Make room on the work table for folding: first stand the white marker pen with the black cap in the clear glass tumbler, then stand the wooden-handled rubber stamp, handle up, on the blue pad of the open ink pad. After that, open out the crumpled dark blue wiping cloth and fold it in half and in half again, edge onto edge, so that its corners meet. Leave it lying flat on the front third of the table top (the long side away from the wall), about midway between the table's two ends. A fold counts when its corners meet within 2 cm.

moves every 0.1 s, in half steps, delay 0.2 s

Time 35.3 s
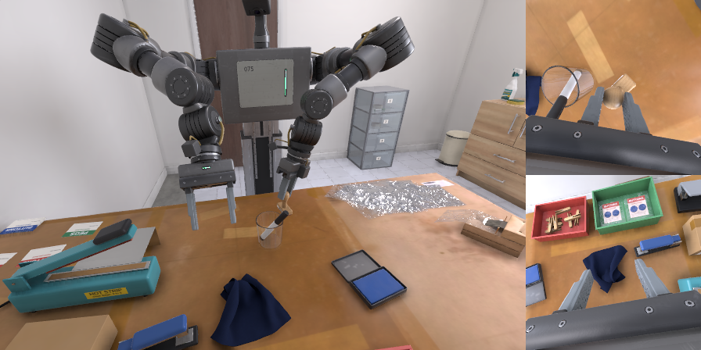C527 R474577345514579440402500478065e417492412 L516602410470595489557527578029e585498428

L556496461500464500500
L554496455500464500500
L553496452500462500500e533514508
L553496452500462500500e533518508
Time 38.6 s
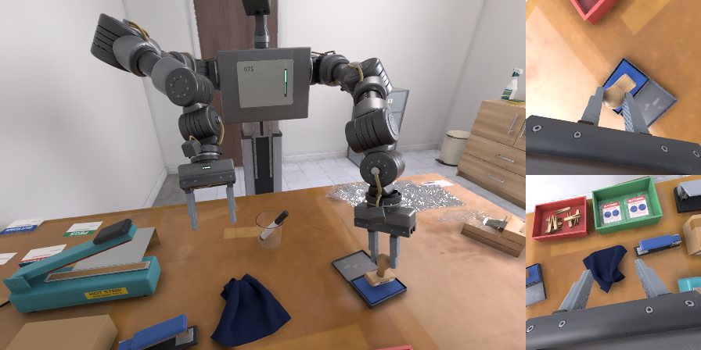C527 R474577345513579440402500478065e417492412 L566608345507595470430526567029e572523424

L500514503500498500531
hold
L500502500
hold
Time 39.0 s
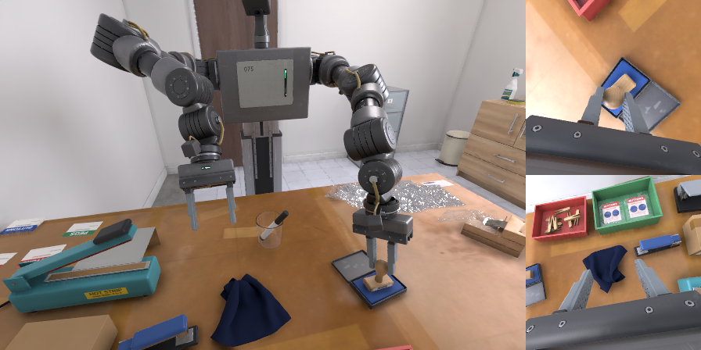C527 R474577345513579440402500478065e417492412 L566612345507595470430526566030e572525424

hold
hold
hold
hold
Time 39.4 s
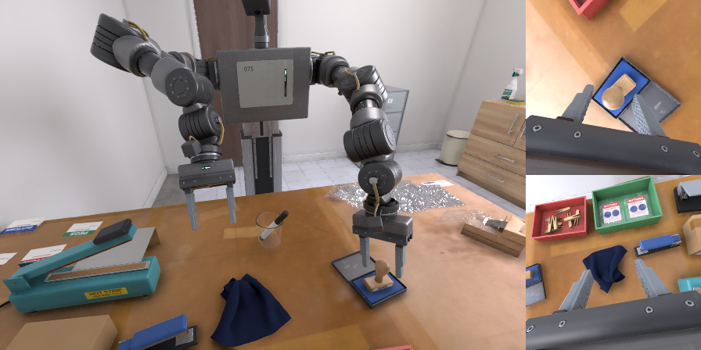C527 R474577345513579440402500478065e417492412 L566612345507595470430526566060e571526424

R506510495 L500488503
R515524489 L499472504
R530546477502500501500 L499450509
R542566468 L497436515499502502470
R550580459502500501500 L488436531499504504500
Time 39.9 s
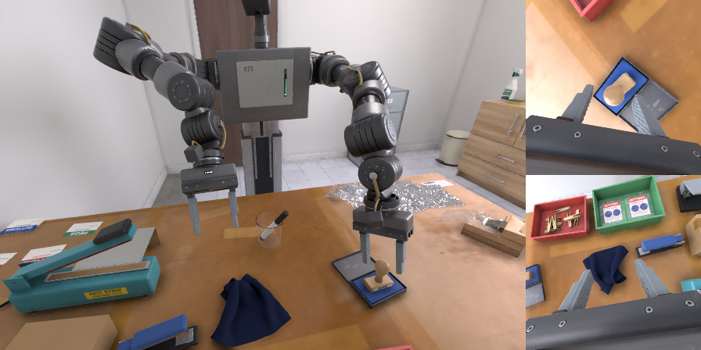C527 R477582343513579440402500478065e421496410 L566607346507595470430526566060e575521424

R554584457 L477448550501506508500
R557586457502502501500e578592486 L463468574502510514500
R553584459 L454484590502514518500
R551582462503502500500 L447494600500516522500e590486529
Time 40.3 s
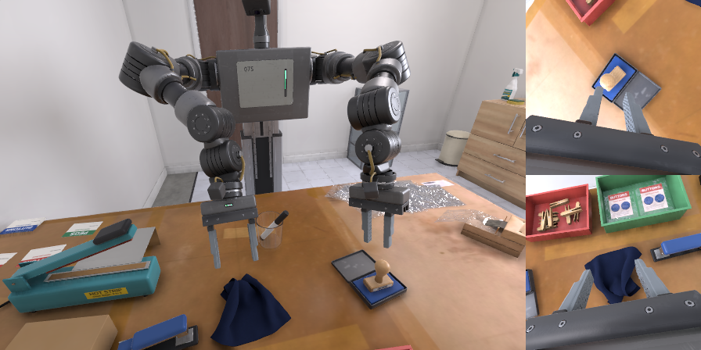C527 R486596335513580441402500478065e431507407 L562597353502595469431524568030e585511426

R547572464 L446498601501516523500e575490528
R537554472 L446498601502516521500
R523536482 L445498603502516521500
R509514491 L442496604502516521500
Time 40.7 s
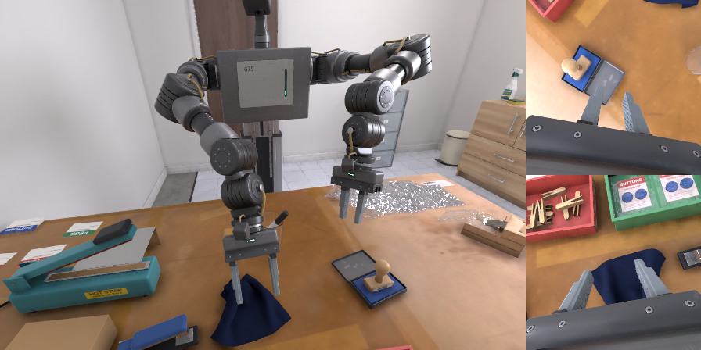C527 R496612328512581443402500480065e448524407 L552596372486594470436515575030e602507431

L444498605502516521500
L444498605501516523500e541520521
R500500500 L445498603501516523500e533520518
L446496601502516521500e527520517
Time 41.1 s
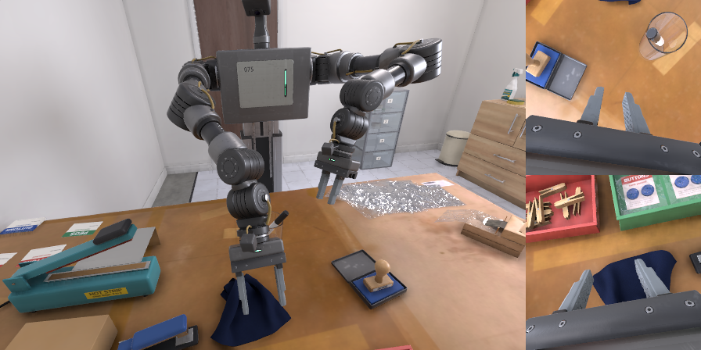C527 R498615326512581442402500480065e454530409 L540595395468591473444505583030e615510437

L452496593502516518500e521524512
L461498573501512516500e516522509
L475496546500508510500
L488502524501504506500
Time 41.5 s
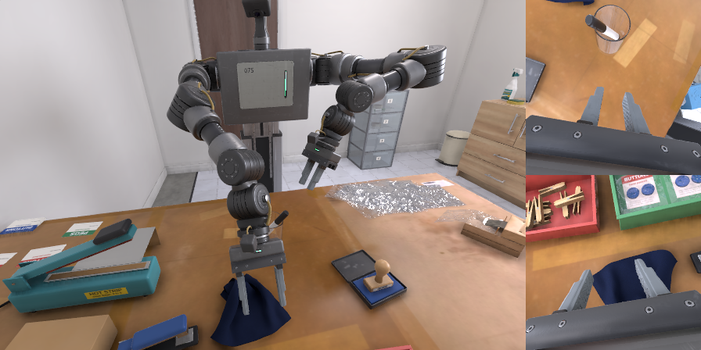C527 R498615326512581442402500480065e454530409 L530593414454586477452498588030e620514440

L497500508
hold
hold
hold
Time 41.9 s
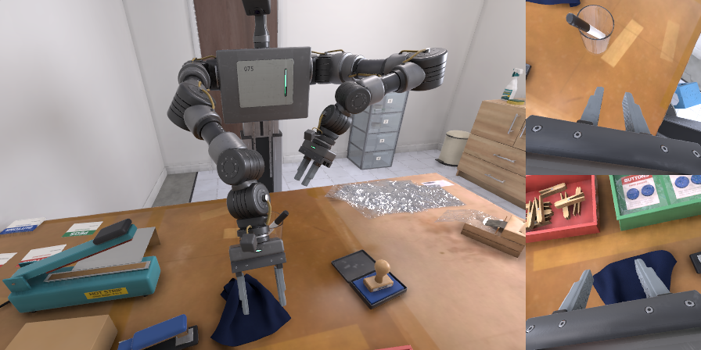C527 R498615326512581442402500480065e454530409 L529594417452585478454497589030e621515440

R500512500
R500526500
R500544500
R498548499
R500544500
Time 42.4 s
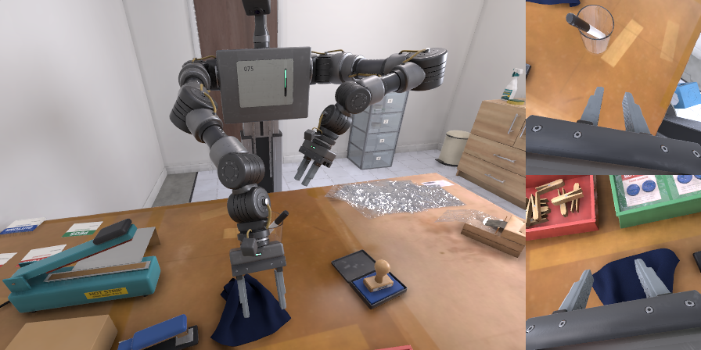C527 R498619326512581442402500480065e455532409 L529594417452585478454497589030e621515441

R502530501
R500520500e507528507
R500514500e503522507
R500508500e503514502
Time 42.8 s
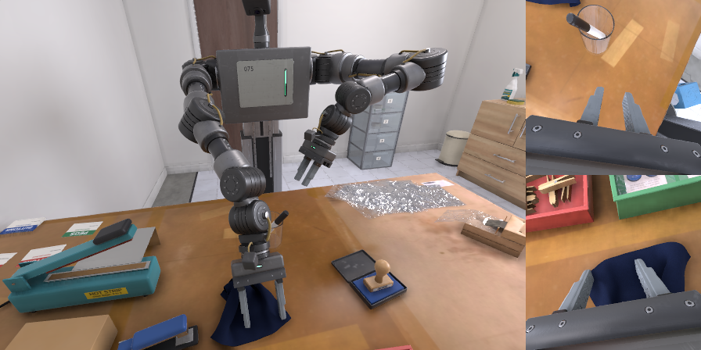C527 R498626326512581442402500480065e459540411 L529594417452585478454497589030e621515441

Re502506501
hold
hold
hold
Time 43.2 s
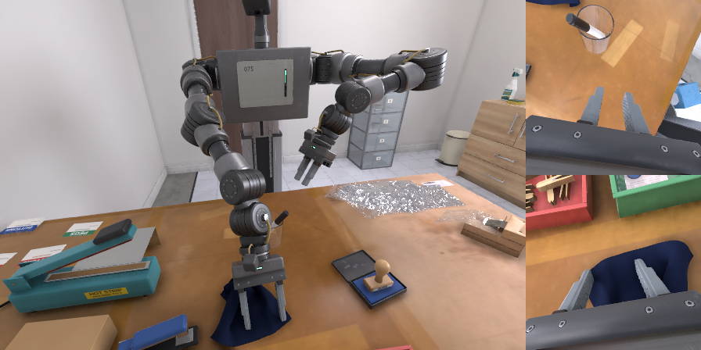C527 R498627326512581442402500480065e459542412 L529594417452585478454497589030e621515441

R493506517506500502500
R486506534512500504500
R478506553518500505500
R473506564521500505500
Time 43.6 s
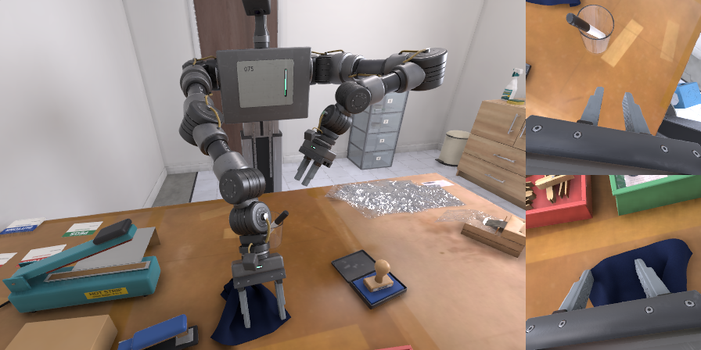C527 R497627329512582445402500480065e456540411 L529594417451585478454497589030e621515441

R464506562521500505500
R454506556521500505500
R447506548519500504500
R441506546519500504500
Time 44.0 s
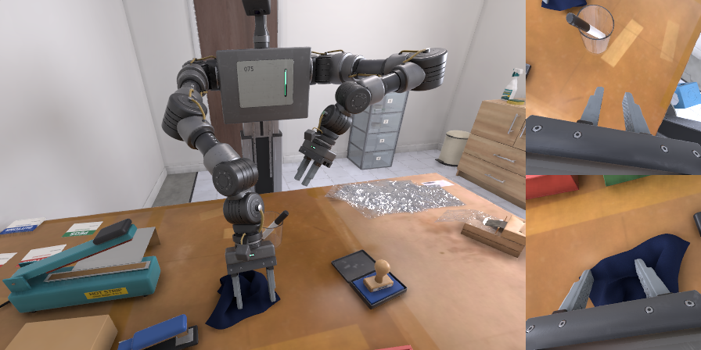C527 R491628340509589456402500480065e446535408 L529594417451585478454497589030e621515441

R439506545517500504500
R442506545517500504500
R446506550517498504500
R451506556515496503500
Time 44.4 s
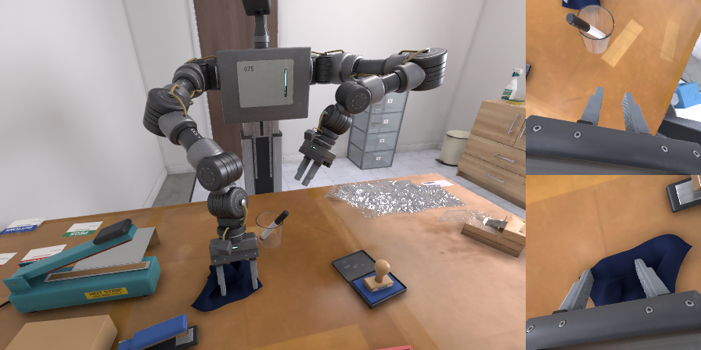C527 R481628348508593464402500480065e437532407 L529594417451585478454497589030e621515441

R457506558512496504500
R460506560510496502500
R461506563510494502500
R463506564510494502500
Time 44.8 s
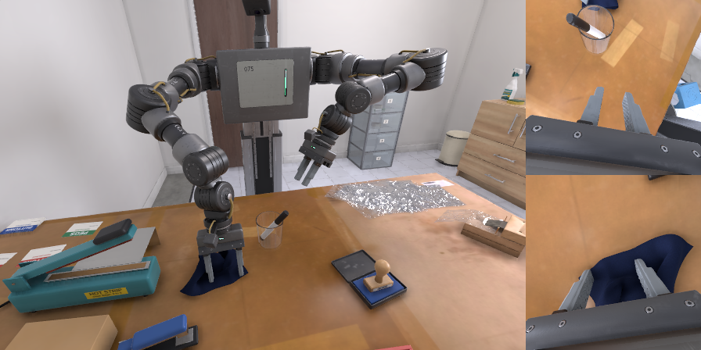C527 R472628359507596473403500477065e424529408 L529594417451585478454497589030e621515441

R465506564509494504500e461486507
R470506564509494504500
R477506567509490504500
R488506570508488503500
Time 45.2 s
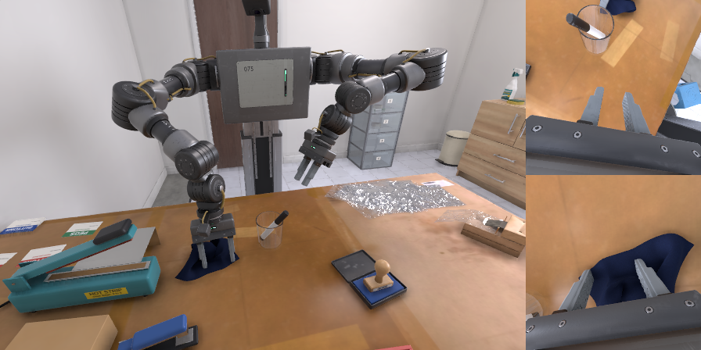C527 R465628372506597478404500473065e415527410 L529594417451585478454497589030e621515441

R494504571506488502500
R497504574506488502500
R498504572506486502500
R504504571508486503500
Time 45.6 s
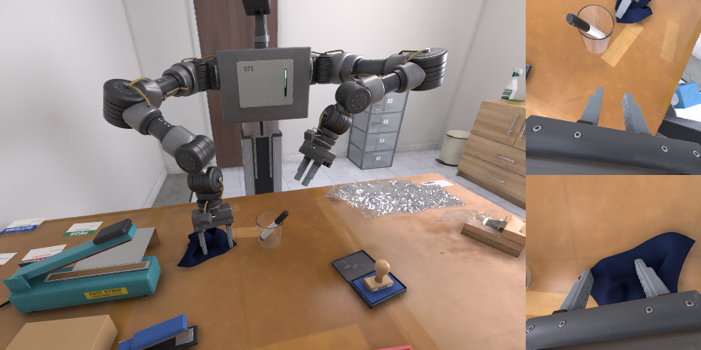C527 R464628383507598482406500467065e411526411 L529594417451585478454497589030e621515441

R511504568505486503500
R521504568503486502500
R526504567503486502500e522504493
R527504566503486502500e526502491
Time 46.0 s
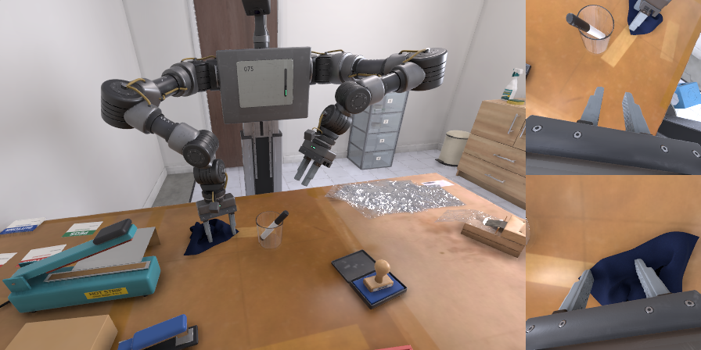C527 R466628398507599486410500457065e409527411 L529594417452585478454497589030e621515441

R529504564503484502500e530506492
R526502560502486501500e530502492
R519490543502490501500e520492492
R508472523
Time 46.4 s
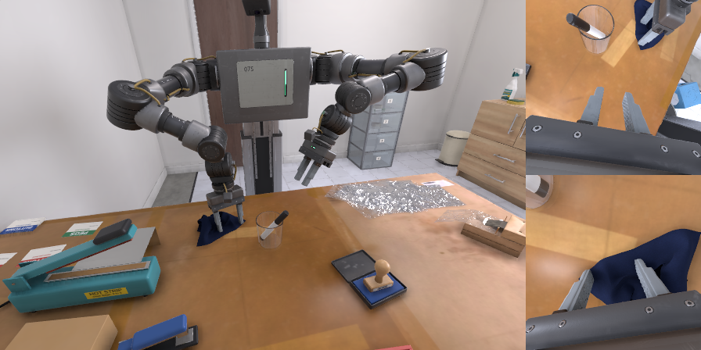C527 R472628410508599488415500448065e415527410 L529594417452585478454497589030e621515441

R503446507
R500426503
R499426502
R500440503
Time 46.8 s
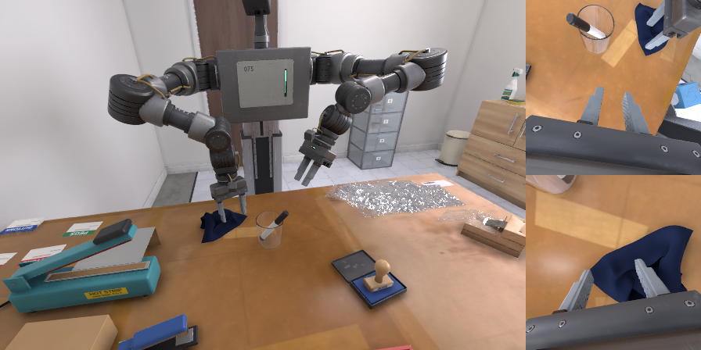C527 R473619413508599488416500446065e416520409 L529594416452585478454497589030e621515441

R499468502
hold
hold
hold
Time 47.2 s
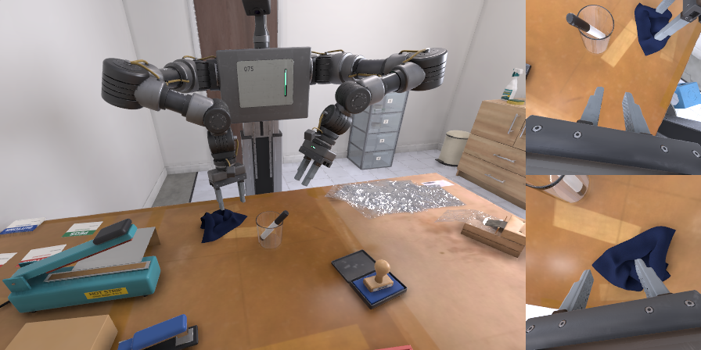C527 R473611413507599488416500446065e415514409 L529594417452585478454497589030e621515441

R498500499501504498465
R496502495503510500500
R492504490506520499500
R489504488508528499500
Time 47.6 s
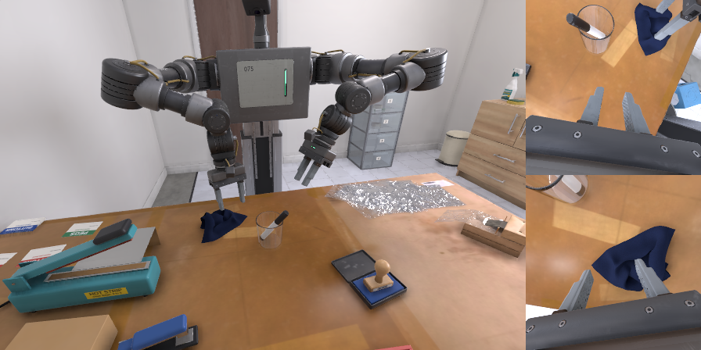C527 R473611413508599489415501448065e415514409 L529594417452585478454497589030e621515441

R488504486508532499500
R488506486508536499500e491502503
R486506485508538499500e491500503
R486506485508538499500
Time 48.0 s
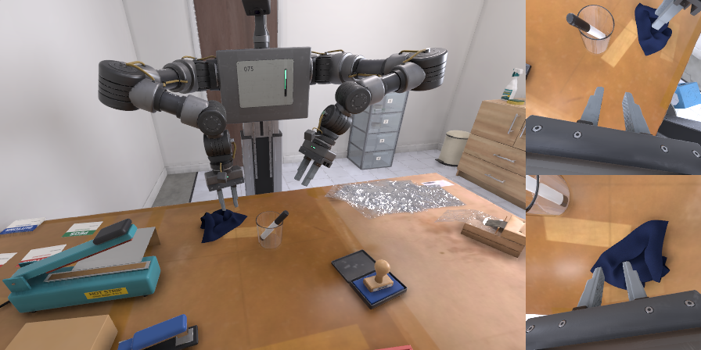C527 R470612410507600493406504465030e412515410 L529594417452585478454497589030e621515441

R487504484509538497500
R488506486509536497500
R488504486508536499500
R487506484508536499500
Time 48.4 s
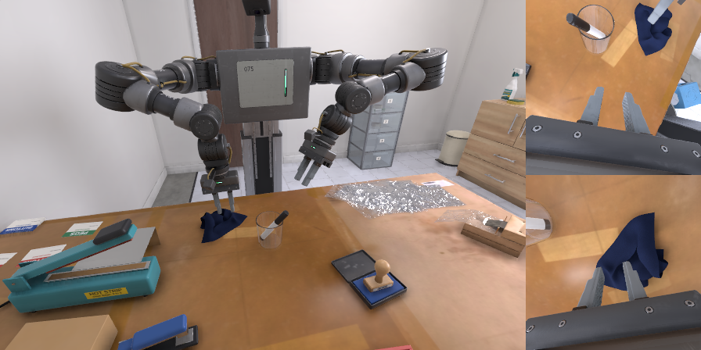C527 R467613407507600498400507495030e409516411 L529594417452585478454497589030e621515441

R489506485508536499500 L499500502
R489504485508536499500 L494502501
R486504485508536499500 L480508501500494500500
R486506485509536497500 L461518500500488500500
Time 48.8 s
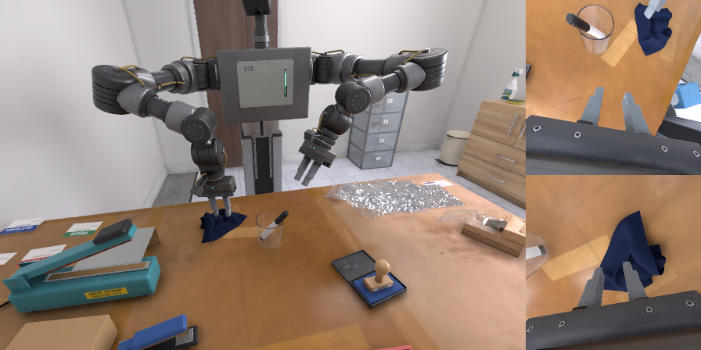C527 R465614404508600502403507521030e406518412 L528594417452585478454497589030e620515440

R486506485509536497500 L435530499500480500500
R487506484508536499500 L413540498500472500500
R487506484508536499500 L403544498500468500500e377532446
R489506485508536499500e489504505 L402546500500468500500e367530453
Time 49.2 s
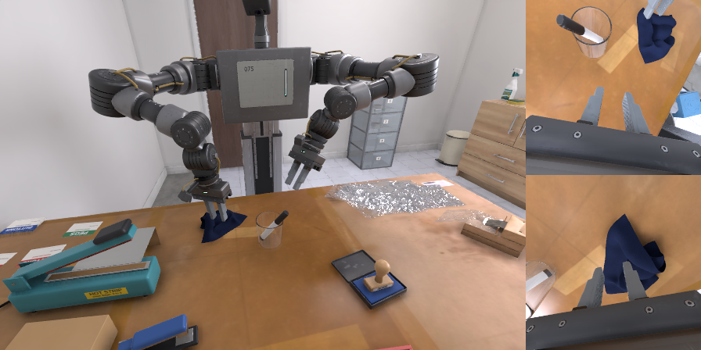C527 R463615401510599506410507543030e403519413 L519598416454585473445497583030e613518436

R489504485508536499500e489502505 L402546500500468500500e360528463
R489502485508536499500 L402546500500468500500
R489504485509538497500 L400546501500468500500
R489504485509538497500 L402544500500470500500
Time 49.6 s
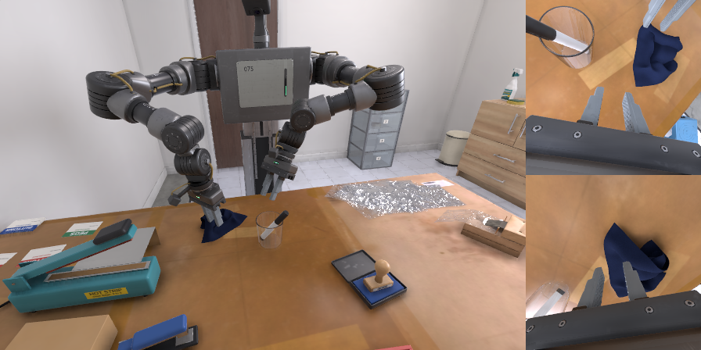C527 R460616397514599509426504567030e401521414 L497609416462585463426496567030e579527425

R489506485508536499500 L421536501498474499500
R489506485508536499500 L443526502498480499500
R490504486508534499500 L470514501e462532510
R491502484508532499500 L488506499500496500500e493532507
